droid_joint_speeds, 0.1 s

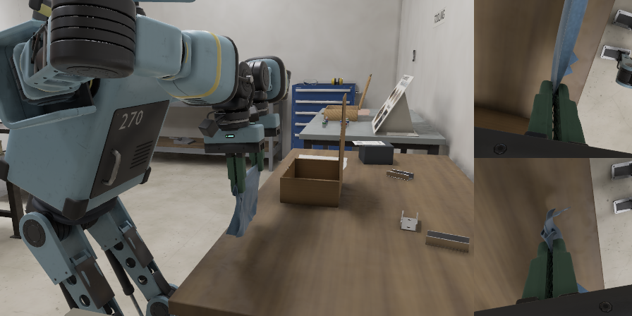R joints 126 41 -107 124 89 -76 -8, 409 -155 145, 7 0 -100, -100 0 -7, 3. L joints 106 16 -84 110 -100 96 3, 408 7 147, 7 0 -100, -100 0 -7, 4. Torso joints 434. Base. Camera 633 -866 378, -29 93 -23, 95 30 -1

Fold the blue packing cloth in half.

[-0.22, -0.16, -0.12, -0.55, 0.28, 0.10, -0.46, 0.98, -0.19, -0.05, -0.06, -0.52, 0.15, -0.10, -0.44, 0.98, 0.004, 0.000, 0.000, 0.00]
